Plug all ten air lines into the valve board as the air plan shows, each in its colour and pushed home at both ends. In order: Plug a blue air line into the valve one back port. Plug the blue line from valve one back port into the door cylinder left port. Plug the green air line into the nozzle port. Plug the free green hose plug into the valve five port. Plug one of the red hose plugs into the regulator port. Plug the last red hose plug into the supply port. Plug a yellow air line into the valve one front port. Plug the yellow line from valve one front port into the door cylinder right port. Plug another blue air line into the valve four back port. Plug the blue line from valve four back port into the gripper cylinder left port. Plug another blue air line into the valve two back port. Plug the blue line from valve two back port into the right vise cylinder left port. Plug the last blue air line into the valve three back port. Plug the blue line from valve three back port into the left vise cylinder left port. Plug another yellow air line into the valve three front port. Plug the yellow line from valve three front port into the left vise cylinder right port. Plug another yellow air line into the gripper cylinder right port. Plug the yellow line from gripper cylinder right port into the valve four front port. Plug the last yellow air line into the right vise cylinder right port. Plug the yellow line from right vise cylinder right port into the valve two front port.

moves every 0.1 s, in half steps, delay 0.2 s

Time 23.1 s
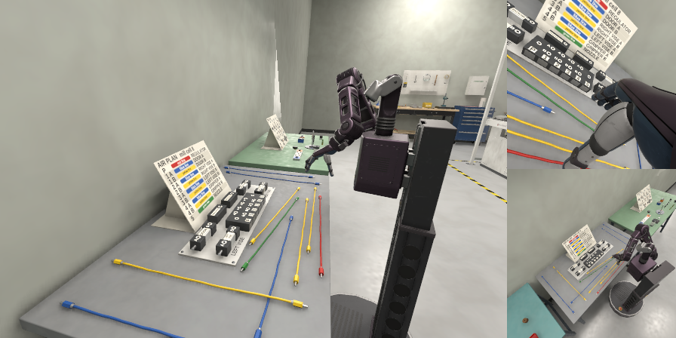C518 R568579489500600500413500549081t513490603i518589604m503590605r489590602l476588586e600493529

hold
Rm500499500
Ri498500500m500484499r500491501l500498501
Ri496500500m500463488r500464495l502480506
Ri496500500m501453468r502446473l505455497
Ri497500500m502465463r502457456l506449473
Rl503468461
Rm501496489l502490471
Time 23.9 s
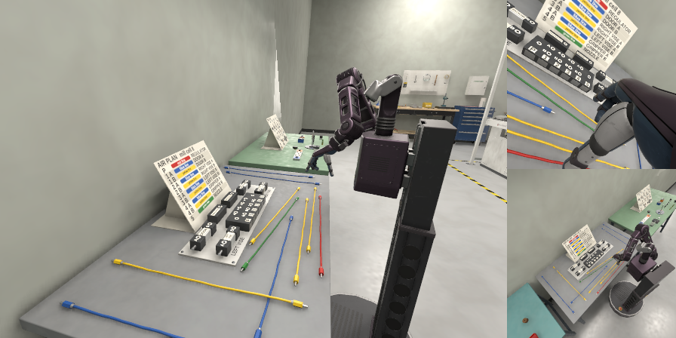C518 R567579489500600500413500549064t513490603i514589604m504545584r490542587l479553589e600493529

Rm500499495l500500486
Rm500500496r500501496
Rl500501498 B500502503
Rl500500499 B500506510
R499500497 B499513520
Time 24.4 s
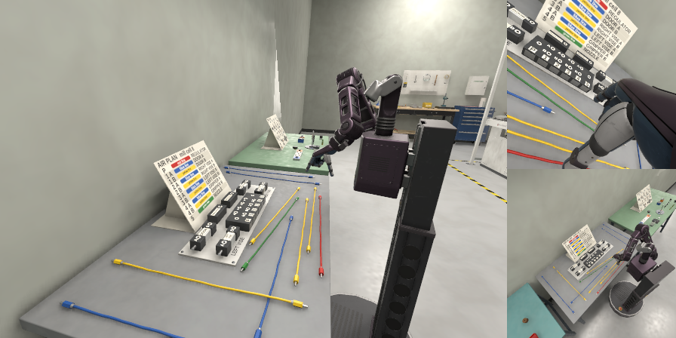C518 R567579489500600500413500549061t513489603i513589604m505536563r491534557l482532551e600493529

B499520531
B498526541
B497532549
B497537557
B496541564
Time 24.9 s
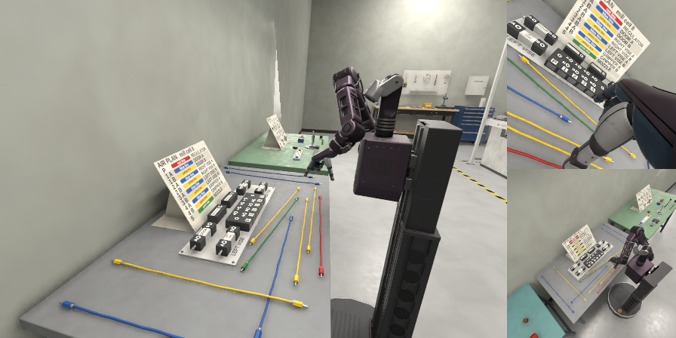C518 R563579473500600500408500539061t513489603i513589604m505536563r491534556l482532550e593493518

B495544571
B495547575
B495551579
B494553582
B494553583
